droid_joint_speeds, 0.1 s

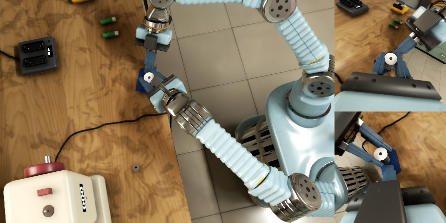R joints 29 30 28 56 6 80 -73, 625 -302 26, 31 60 -74, 89 -45 1, 0. L joints -18 58 48 52 141 -42 -14, 631 -261 47, 37 -76 -53, -90 -44 1, 31. Torso joints 246. Camera 647 85 920, -5 -26 -96, -98 21 -1

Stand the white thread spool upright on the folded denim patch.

[0.00, 0.00, 0.00, 0.00, 0.00, 0.00, 0.00, 1.00, 0.00, 0.02, 0.00, -0.02, 0.00, 0.00, -0.01, 0.70, 0.000]
